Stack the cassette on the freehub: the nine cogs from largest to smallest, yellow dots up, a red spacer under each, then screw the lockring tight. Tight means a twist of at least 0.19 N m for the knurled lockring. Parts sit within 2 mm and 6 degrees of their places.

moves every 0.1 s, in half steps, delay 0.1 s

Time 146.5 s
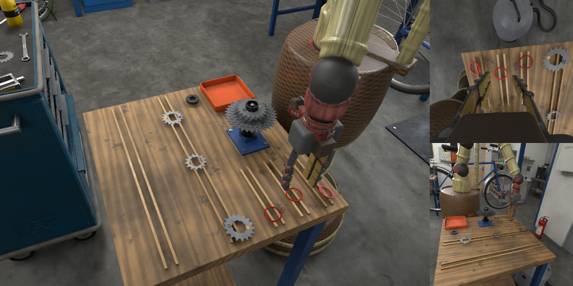C545 R553652369500600500407500463054e577500432

R501518501
R500504503499498501500
R500498503
hold
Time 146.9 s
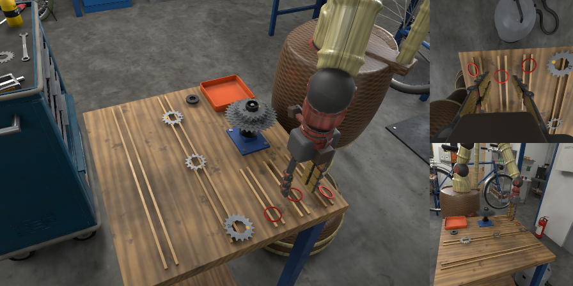C545 R553656369500600500409500459054e576503429

hold
hold
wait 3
R499506504499500499503
R497518506
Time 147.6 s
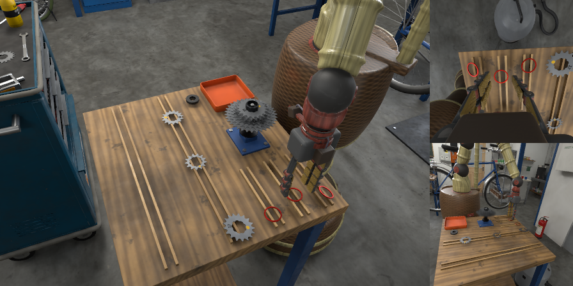C545 R553656369500600500409500459054e577503429

R497524506500500500500
R497520503500500500481
R500512503
R500506503
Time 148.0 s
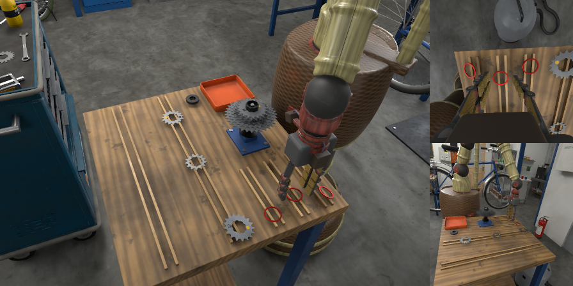C545 R552660369500600500409500459057e575506427

hold
hold
hold
hold
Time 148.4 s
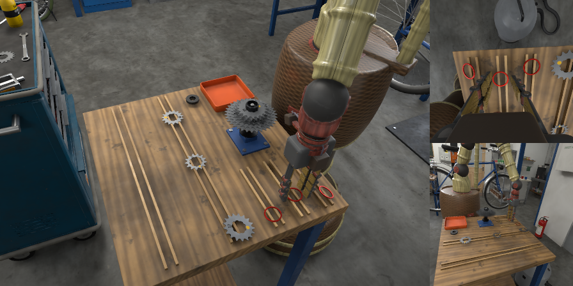C545 R552662369500600499409500459042e575506426

hold
hold
R500484503500500500493
R500468503500500500504
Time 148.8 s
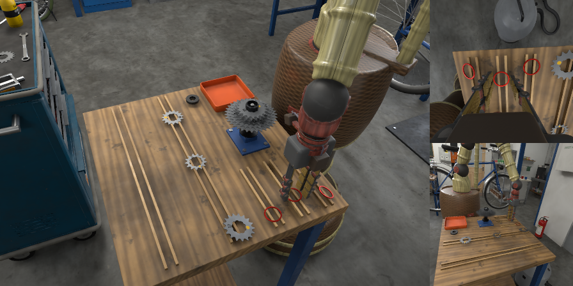C545 R552661369500600499409500459040e575506426

R496440510
R493420521
R482406538
R472408557
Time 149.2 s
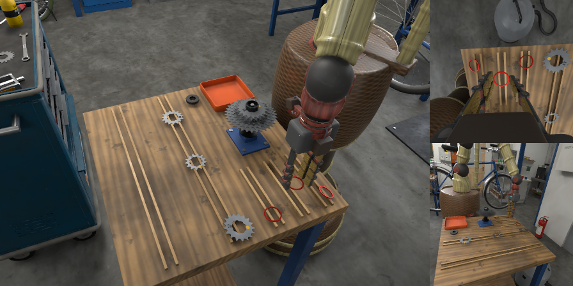C545 R552649371500600499409500459040e577500433

R465418575
R461430585
R456444594
R453454597
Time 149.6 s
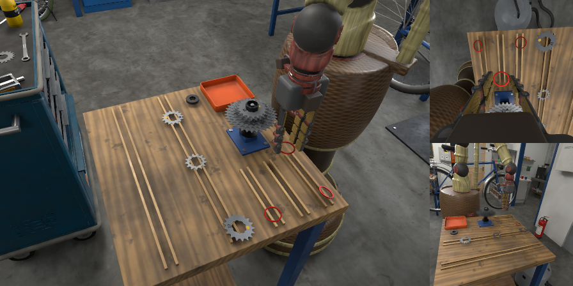C545 R544634386501600498409500459040e579489449

R452464601
R450474602
R454484595
R459494585
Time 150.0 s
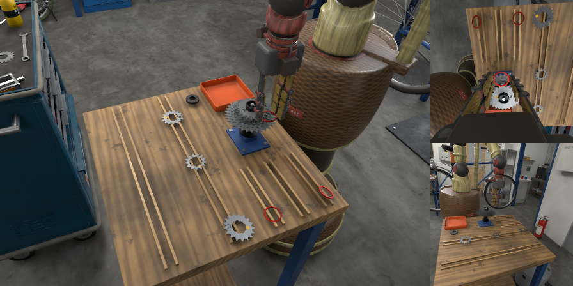C545 R535628406501600498409500459040e580484463

R467502568
R475508554
R485512536
R492510520
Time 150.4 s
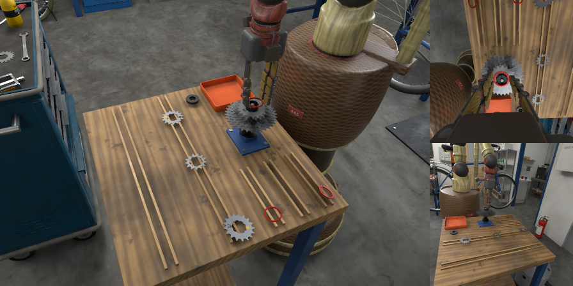C545 R529629418501600499409500459040e579482469

R497506509
hold
hold
hold
hold
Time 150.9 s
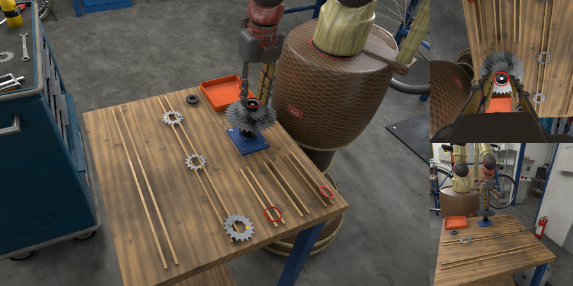C545 R528630420500600500409500459040e578483469

hold
R499500501
R499504501
R500506503
R500508503
R501508504
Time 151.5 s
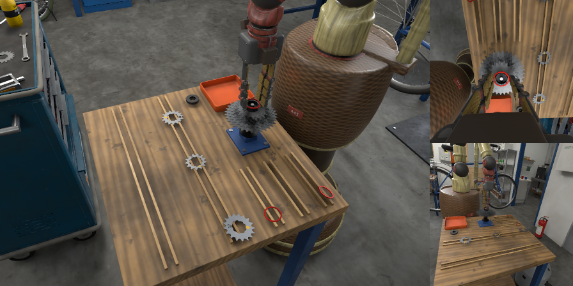C545 R528631420500600500409500459040e578483469

R501508501
R501508501
R500508503
R500506503
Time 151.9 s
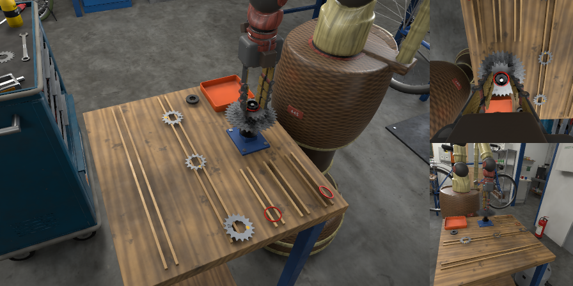C545 R528633420500600500409500459040e576484467

R500502503
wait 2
R500500503500500500514
R500500503500500500509
hold
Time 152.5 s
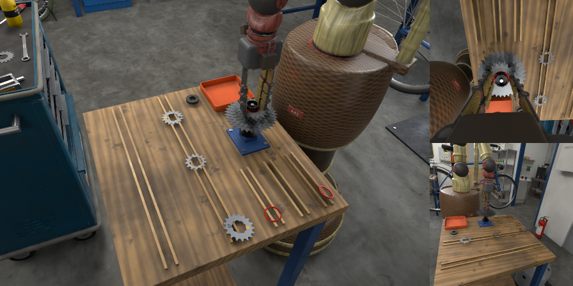C545 R528634420500600500409500459040e576484467

hold
hold
hold
R503492503500500500532
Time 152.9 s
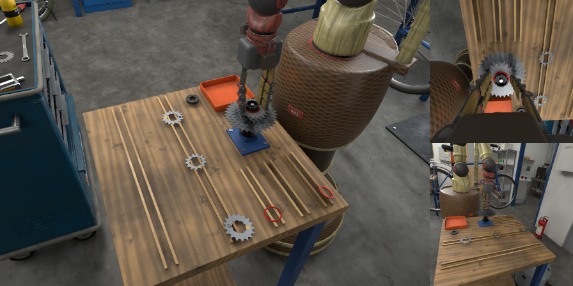C545 R528634420500600500409500459049e576485467

R503482503
R500464492500506500500
R497446477499516499500
R494448449499532499500
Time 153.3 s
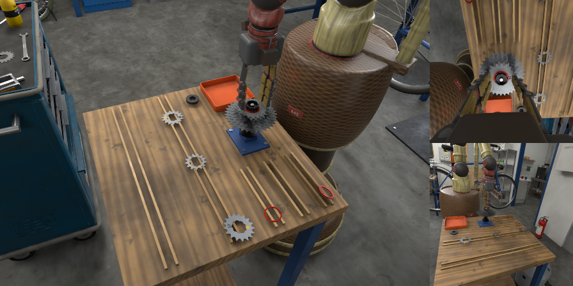C545 R528630418500600500407500462056e577483468

R489468420496546499500
R488494398493560496500
R486510391490568496500
R489518394487574496500
